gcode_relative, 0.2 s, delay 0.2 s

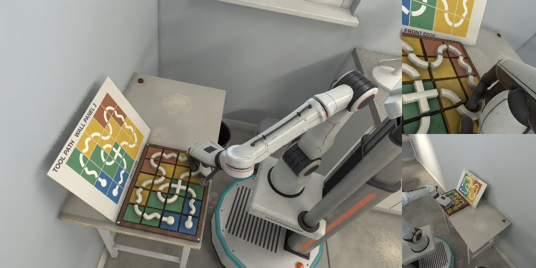R 428 213 23, 5 0 -100, 82 -58 4, 8, tips 24 45 154, 25 85 156, 9 63 89, -14 60 79, -31 59 72. Base. Camera 312 756 930, 14 -62 -77, -93 -35 11

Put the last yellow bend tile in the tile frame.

G91 G1 X5.9 Y-6.1 Z40.1 A-0.4 B0.0 C3.4 S13.2
M100 (thumb) -0.1 -6.0 0.2
M100 (index) -0.2 8.9 0.0
M100 (middle) 0.0 -0.4 8.0
M100 (ring) 0.0 -2.1 7.7
M100 (little) 0.9 -1.3 3.4
